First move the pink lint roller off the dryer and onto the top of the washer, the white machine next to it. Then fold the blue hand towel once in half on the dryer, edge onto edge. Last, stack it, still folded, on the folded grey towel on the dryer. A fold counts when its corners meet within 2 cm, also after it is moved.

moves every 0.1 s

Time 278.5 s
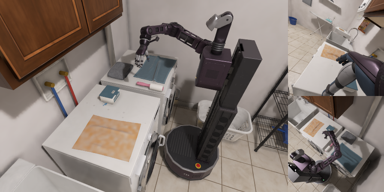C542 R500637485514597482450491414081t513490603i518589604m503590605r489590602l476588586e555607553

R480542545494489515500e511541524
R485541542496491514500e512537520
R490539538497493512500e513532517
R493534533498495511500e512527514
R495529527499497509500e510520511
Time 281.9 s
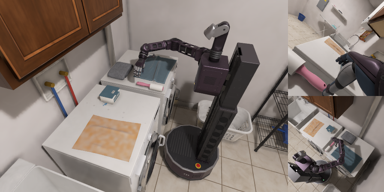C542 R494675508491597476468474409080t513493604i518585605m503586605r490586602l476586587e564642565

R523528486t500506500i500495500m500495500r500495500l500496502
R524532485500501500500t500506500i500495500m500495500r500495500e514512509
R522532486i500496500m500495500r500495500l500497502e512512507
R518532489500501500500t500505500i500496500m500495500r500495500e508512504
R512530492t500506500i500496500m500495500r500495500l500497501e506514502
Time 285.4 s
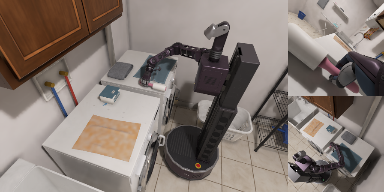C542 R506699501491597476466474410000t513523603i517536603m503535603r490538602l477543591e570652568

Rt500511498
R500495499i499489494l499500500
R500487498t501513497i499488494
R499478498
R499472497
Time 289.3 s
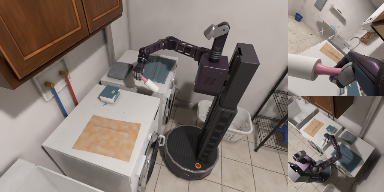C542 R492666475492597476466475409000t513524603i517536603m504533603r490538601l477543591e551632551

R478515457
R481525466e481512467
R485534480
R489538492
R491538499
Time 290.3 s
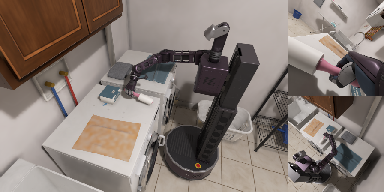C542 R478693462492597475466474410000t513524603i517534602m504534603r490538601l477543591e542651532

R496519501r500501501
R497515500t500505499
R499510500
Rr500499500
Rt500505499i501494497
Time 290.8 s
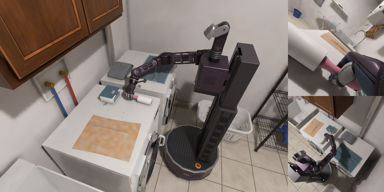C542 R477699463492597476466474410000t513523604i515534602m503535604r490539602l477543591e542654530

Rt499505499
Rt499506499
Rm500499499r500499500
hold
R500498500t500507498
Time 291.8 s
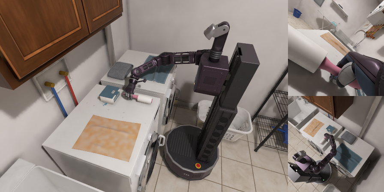C542 R477699463492597476466474410000t512525603i517534602m504534603r490537602l477543591e542654530

Rt500504499i500497498
Rt500500501i499500500
Rt500498500i499502501m500502500r500502500l500502500
Rt500496500i499505501m499505500r500505500l500504500
Rt501490500i499514501m498516501r499515500l500515500
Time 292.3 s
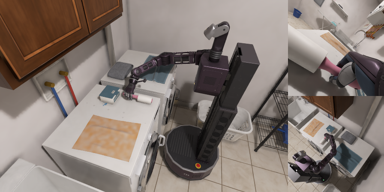C542 R477699463492597476466474410001t512522603i516536603m503535603r490538602l477544591e542654530

Rt501475500i499536501m498531503r499534502l499523501
R501500499t501474500i500531501r499527501l500523501
Rt501475498i501522500m501517501r501515500l500514500
Rt501480497i502507500m502510500r501506498l501508499
Rt504483497
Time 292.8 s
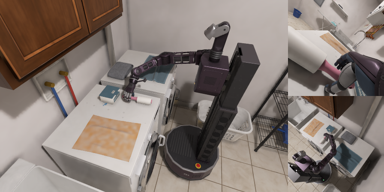C542 R477698463492597476466474410057t512499604i516569605m502566605r489568603l477570592e541653530

Rt503488497
Rt503491498
Rt503494498
Rt502496499
Rt500499500
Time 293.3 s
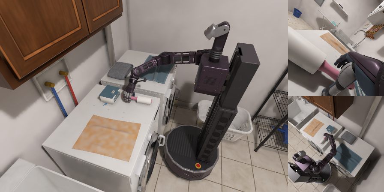C542 R477698463492597476466475409066t515492603i517570605m503570606r489571602l477573592e541653530

Rt500501500
Rt499502500
Rt499504500
R500497499t499505501
R500486499t498506501
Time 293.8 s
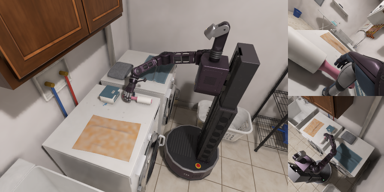C542 R477698463492597477466475409063t514495603i517570605m503570606r489571602l477573592e541653530

R503471502499499501500t499506501
R510458508500497501500t499507501
R521459517501493501500t500508501e509474528
R532471527503489500500t500508501
R540486535504486500500
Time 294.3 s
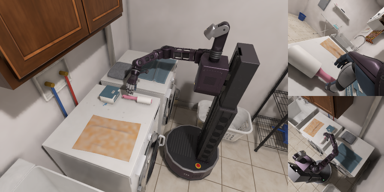C542 R483683469493597477473476407052t513505605i517570605m503570606r489571602l477573592e544644540

R543495537505484500500
R545499538505484500500
R546499538505484499500e525495534
R546500538505484499500
R546500538506483499500
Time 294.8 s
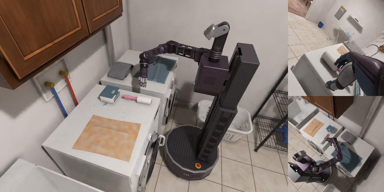C542 R504681488497599483498483401050t513508605i517570605m503570606r489571602l477573592e556642557

R545500538506483499500
R546500538506483499500
R545502538505484500500e533495526
R545506538505485500500e534488525
R542513536504488499500e534487522
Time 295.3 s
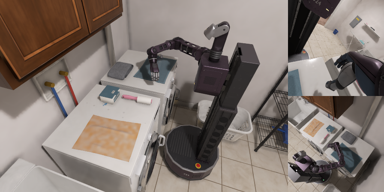C542 R525682507499600492523492403050t513508605i517570605m503570606r489571602l477573592e571640570

R539521534503491499500e534493520
R532525529
R524525521
R514517512501499499500
R506508505
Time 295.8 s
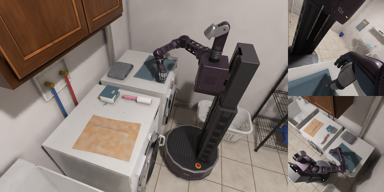C542 R539692520501600494531494405050t513508605i517570605m503570606r489571602l477573592e584640577

hold
hold
R502508500t500505500i500495500m500495500r500495500l500493500
R503515502t500510500l500490500
R503521503500500499500m500495500r500495500l500496500
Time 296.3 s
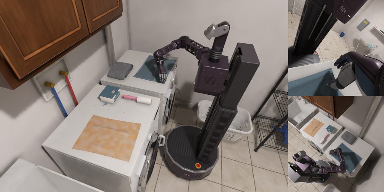C542 R540695520501600495532495405042t513512605i517567605m503567606r489567602l477567592e584642577

R503519503t499504500i500495500m500494500r500495500l500496500
R502513501t499500500i500498500m500498500r500495500
Rt500505499i500496500m500498500r500493500l500495500
Rt501513497i500493499m500496499r500494500l500495500
Rt502520495i500490498m500494498
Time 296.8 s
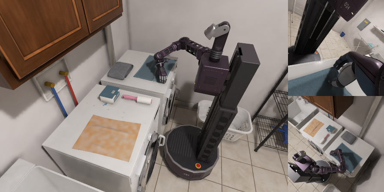C542 R540700521502600495532495405029t512520604i517561605m503562605r489559602l477561592e585644577

Rt502518495i500491498m500494498r500497500l500497500
Rt501507498i500495499m500496499r500497500l500497500
R500501499t500498501i500499500r500496500l500496500
R500501499t499494503i500501501m500499501
Rt499494503i500502501m500500501r500497500l500497500
R500502499t499494502
Rm500500501r500498500l500498500
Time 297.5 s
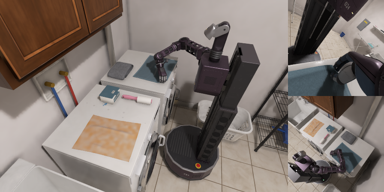C542 R541700521502600494532494405011t513531602i517554604m503555604r489552602l477554592e585644577

hold
Rt500494502
hold
Ri500502501
hold
Rr500499500
Rt500497501i500499500l500499500
Rt501509497i500493498m500497499
R500502500t502522490i500486495m500493498
Rt504532481i500480492m500489496
Rt504527483r500499500l500499500
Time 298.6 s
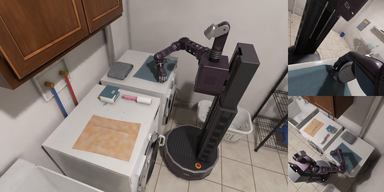C542 R540701521502600494532494405001t515537601i519550604m503551603r489550602l477552592e585644577

R500502499t504527483m501492497r500498500l500498500
Ri497482492m501492497
Rt503528482m501491497r500497500l500498500
Ri494481492l500498500
Rt503526483i491485494m500490497
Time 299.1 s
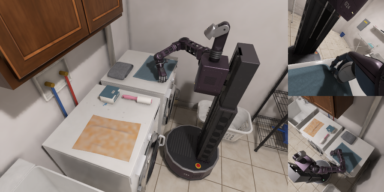C542 R540701521502600494532494405000t514540600i525548604m504550603r489547602l477549592e585644577

Ri491485494r500499500l500498500
Rt504526483i492483493r500499500
R500502499i494481491m501489496r500498500l500498500
Rt505527482
R499501503501502500500i495480491
R496498510500505500500
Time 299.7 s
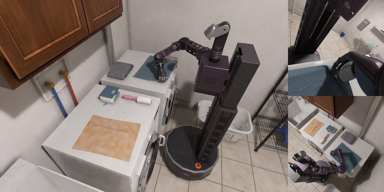C542 R541701522502600494531494405000t511540600i519550605m502550604r489545602l477547592e585644577

R492493520499510500500i498479490
R489488530498515500500i499478490m502488496r500499500l500499500
R487484537498519500500t508527482
R486483540498520501500
R485483540498520501500t507528481m502487494r500499500
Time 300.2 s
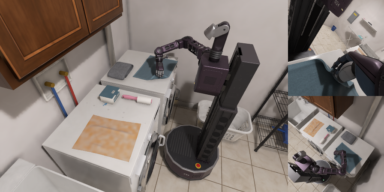C542 R535695536500600491507491401000t511540601i520550605m502550605r489544602l477546592e593643580

R485482540498520501500i496478490l500499500
R485482540498521500500r500499500
R485482541498521500500e510492503
R486483541498521500500i496478489m501486494r500499500
R486482540498520501500
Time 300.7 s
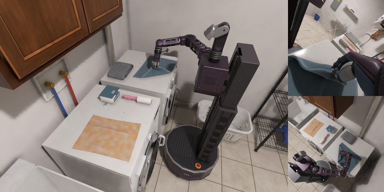C542 R528687556496599488474487404000t511540601i520549605m503550606r489544602l477545592e598640581

R487483541498520501500t507529481
R490485542498520501500r500499500
R495487545498521500500l500499500
R501490548499521500500m501485493r500498500
R508493550500520500500i496477489e511496502
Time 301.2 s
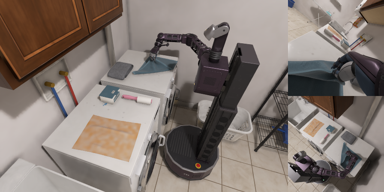C542 R524680577491599486443483419000t510541601i520549605m503551606r489544603l477544592e601639582

R514497551500519501500t508529480e513497502
R521499548500517501500
R528502545500516501500
R535503540500515501500
R541505535500514501500
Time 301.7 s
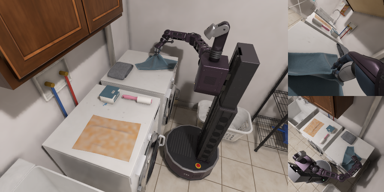C542 R534680600486598488423482439000t510540601i519548606m502551606r489543603l477544592e609639583

R546507529500513501500
R549508523500511501500
R550511515500510501500
R552514506499510502500
R551515496499509503500
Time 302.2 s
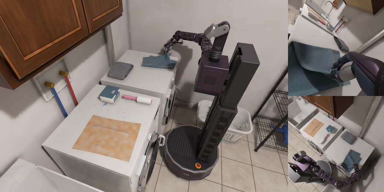C542 R557685611481598491413479454000t509540601i519548606m502551606r489543603l477544592e630639581

R550517486498508503500
R544517480499506502500
R534514481499505502500
R522510486
R510505492499501501500e513506494
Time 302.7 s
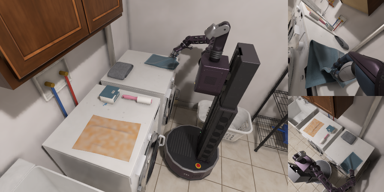C542 R576692604476597492410475464000t509540601i519548605m502551606r489543603l477544592e650636574

R503502497
hold
hold
hold
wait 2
R498500499
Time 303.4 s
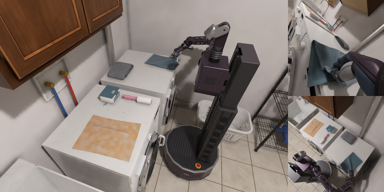C542 R577693604476597491410474464000t509540601i519548605m502551606r489543603l477544592e651638573

hold
hold
hold
R493491497500499499500
R485482494501498498500
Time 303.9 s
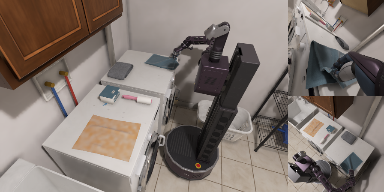C542 R575691603477597491411475463000t509540601i519548605m502551606r489543603l477544592e651637573

R476473490501495497500
R470469487501494497500
R465469482501493497500
R463474477501492498500
R462481472501491498500
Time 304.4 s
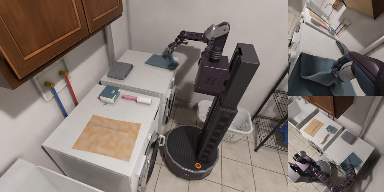C542 R560678595482598490414480453000t510540601i519548606m502551606r489543603l477544592e643637577

R462487470501491498500
R461491468501490499500
R463493468501491499500l500499500
R468495471500492499500
R475496477500494499500
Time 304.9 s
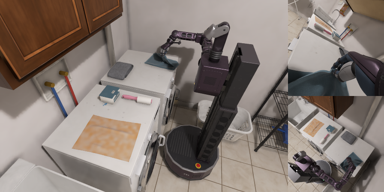C542 R544674581486598489421483441000t510540601i519548606m502551606r489542603l477543592e630638581

R486497487500496500500
R494498494
hold
hold
hold
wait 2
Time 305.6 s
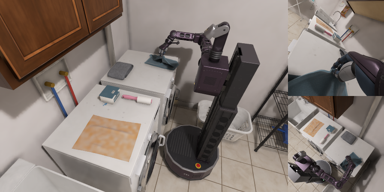C542 R541674579486598489423482439000t510540601i519548606m502551606r489542603l477543592e626639582

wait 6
R500499497
R499495491501498500500
R499491482501496499500
R498486474501494499500
R497484469501493499500
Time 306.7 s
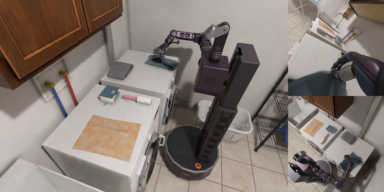C542 R541670572488599489426484434000t510540601i519548606m502551606r489542603l477543592e626639582

R496482467501492499500
R497483468501492499500e492495501
R497484471501493499500e492495500
R498487475501495499500e493496500
R499492484e495499499
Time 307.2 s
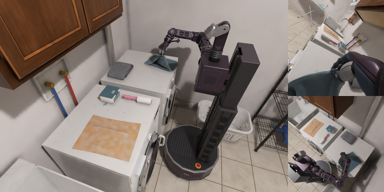C542 R540663559491599490433486427000t510540601i519548606m502551606r489542603l477543592e622637583

Re499499500
R500499498500499500500
hold
hold
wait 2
R506499507499503501500
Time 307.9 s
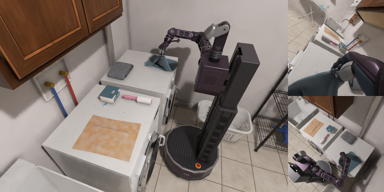C542 R540663558491599490434486426000t510540601i519548606m502551606r489542603l477543592e621637583

R514500516499506501500
R523500527499510501500
R528501532499512501500
R530503535499514502500
R531507535499514502500
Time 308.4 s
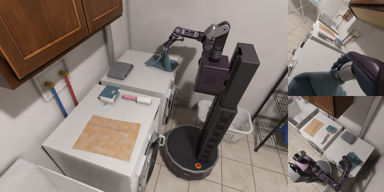C542 R550664571487599490424483438000t510540601i519548606m502551606r489542603l477543592e635636580

R530512533499514501500e534501488
R530516532499514501500e532503488
R529520530499514502500
R528523527499513502500
R525526523499511501500
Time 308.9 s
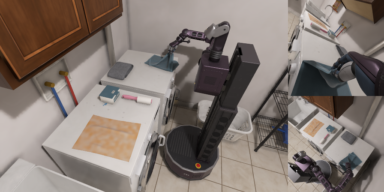C542 R564672586481598491412479457000t509540601i519548605m502551606r489543603l477543592e650637574

R523528519499510502500
R520529515500508502500
R518529512500507502500m502484493
R515529509500506501500
R514529507499506501500
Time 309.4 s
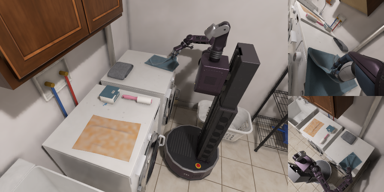C542 R574686594477597492408476470000t509540601i519548605m501550606r489543603l477543592e657638569

R513526506500505502500
R511523506500504502500t509530480r501498499
R507514503
hold
Ri497477488
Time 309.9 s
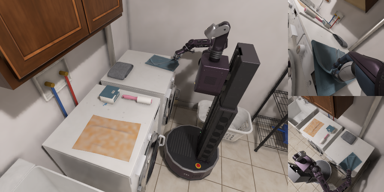C542 R578695596475596493407474475000t509541601i519548606m501551607r489543603l477543592e659640568

hold
hold
R500507500
R501513501
R501512501
hold
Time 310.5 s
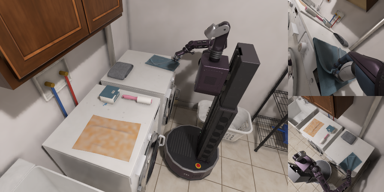C542 R578698597475597493407474475000t509541601i518548606m500550607r490543603l477543592e658641568

R500501500
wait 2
Rt509529480i498478488
R500500499t507517490i498486493m503491495r499504500l498505501
Rt505493501i499502499m503503498r500510500l498513501
Rt504477504i500512500m502510499r500520501l499518500
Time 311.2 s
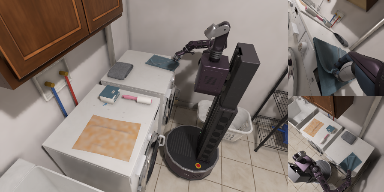C542 R579699597475597493407474475000t508539601i518550605m502553606r489549603l475551593e659641568

Rt505474504i500514500m502511499r501517499l501515499
Rt505475502i500513500m502510499r500510499
R499500499t501490500i500509499m502506499l501505499
Rt500499500i500506500m501503499
Rt499503500l500501500
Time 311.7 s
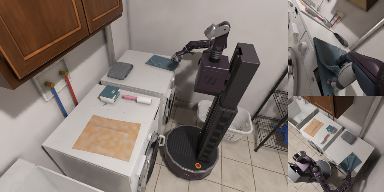C542 R579699597475597493407474475038t513515604i518565605m504566605r489562602l477564592e659641568

Ri499502500m500499500
Ri499500500m500498500
Ri499499500m500497500
R499495499i499498500m500497500
R499486499i500497500
R497474499500502500500i500497500
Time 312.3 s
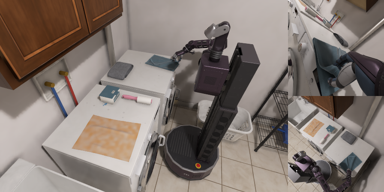C542 R579697597475597493407474475034t513517604i517564605m504562605r489562602l477564592e659640568

R491463498500505499500i500497500
R482461497499509498500i500498500
R472471496499513496500
R465485495499516496500
R462494495499518495500
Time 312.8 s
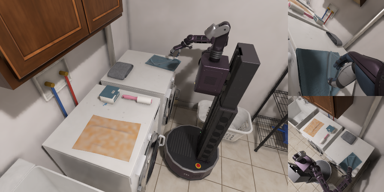C542 R570683596478598496403478490032t513517604i517562605m504562605r489562602l477564592e657634569

R462498495499519495500
R462499494499519496500
R463500493499519496500
R462500494499519496500
R462500495500519495500
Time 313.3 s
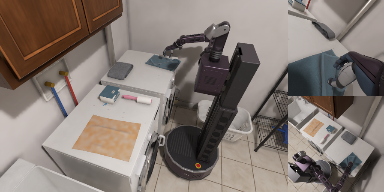C542 R552683594486599500403486520032t513517604i517561605m504562605r489562602l477564592e645631576

R462500496500519496500
R463499496500519496500
R464499496500519496500
R468499496500517496500
R474499497500513497500
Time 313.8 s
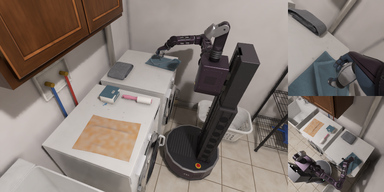C542 R535683592494600502413493549032t513517604i517561605m504562605r489562602l477564592e626640582

R483499497500508498500
R492499498500504499500
hold
hold
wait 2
R501500499
